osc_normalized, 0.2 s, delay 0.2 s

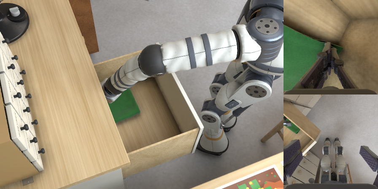R 405 29 962, 0 0 -100, 0 -100 0, 120. L 496 321 591, 45 -12 -88, 85 -23 47, 0. Camera 65 875 1739, 21 -47 -86, -91 -41 0

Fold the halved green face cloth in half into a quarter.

[0.000, 0.000, 0.000, 0.000, 0.000, 0.000, -1.00, 0.003, 0.000, -0.010, 0.000, 0.000, 0.000, 0.99]
